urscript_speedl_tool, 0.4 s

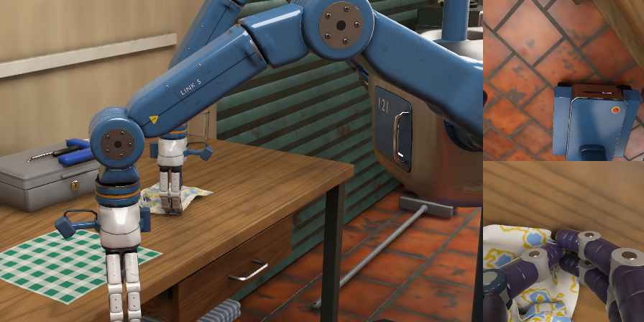R -133 550 1490, 0 100 -1, -11 -1 -99, 0, tips 0 -9 145, 12 2 146, -12 2 146. L -160 497 964, 0 100 0, -22 0 98, 126, tips 0 75 145, 12 -74 147, -12 -74 147. Camera 567, 0 29 96, 100 -1 0

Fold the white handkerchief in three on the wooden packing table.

speedl(in_tool([0.001, 0.015, 0.002, 0.00, 0.00, 0.00]), a=5) # right
rq_move(234) # right
set_thumb([0.000, -0.037, 0.006]) # right
set_index([0.000, 0.046, 0.007]) # right
set_middle([0.000, 0.046, 0.007]) # right
speedl(in_tool([0.000, 0.000, 0.000, 0.00, 0.00, 0.00]), a=5) # left
rq_move(0) # left
set_thumb([0.000, 0.000, 0.000]) # left
set_index([0.000, 0.000, 0.000]) # left
set_middle([0.000, 0.000, 0.000]) # left
